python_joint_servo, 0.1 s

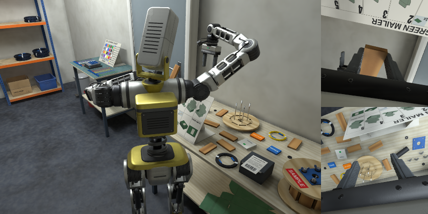R joints -2 124 21 100 133 -101 85, 333 -366 1216, -6 9 -99, 89 45 -1, 69. L joints 71 23 -72 129 39 -46 42, 352 -138 1142, 33 -91 -26, 94 34 1, 45. Torso joints 439. Base. Camera -932 86 1620, 88 -11 -46, -13 -99 -2
right.servo_j([-0.038, 2.164, 0.369, 1.738, 2.322, -1.764, 1.476])
right.gripper.move(0.069)
left.servo_j([1.238, 0.408, -1.249, 2.245, 0.673, -0.800, 0.733])
left.gripper.move(0.045)
torso.move(0.439)
base.move(0.000, 0.000, 0.000)

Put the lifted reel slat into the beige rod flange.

right.servo_j([-0.095, 2.236, 0.440, 1.724, 2.430, -1.739, 1.500])
left.servo_j([1.128, 0.305, -1.255, 2.247, 0.439, -0.863, 0.806])
left.gripper.move(0.035)
